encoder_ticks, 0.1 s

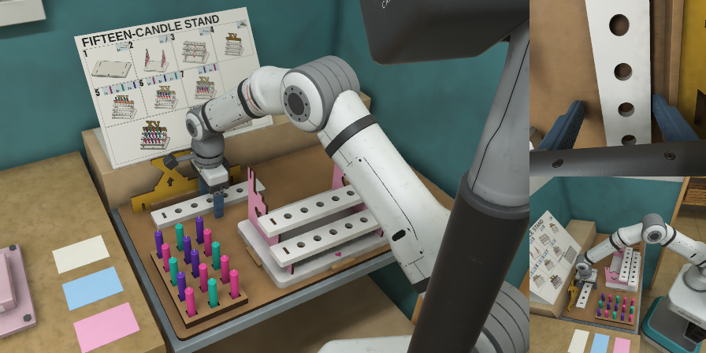R joints -36 51 77 0 52 -78, 590 381 824, 0 0 -100, 92 40 0, 74. Torso joints 455. Base. Camera -337 339 1609, 79 -7 -61, -8 -100 1
1642,2634,2918,2049,2637,1161,74,455,0,0,2048

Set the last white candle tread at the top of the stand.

1642,2633,2918,2049,2639,1161,34,455,0,0,2048
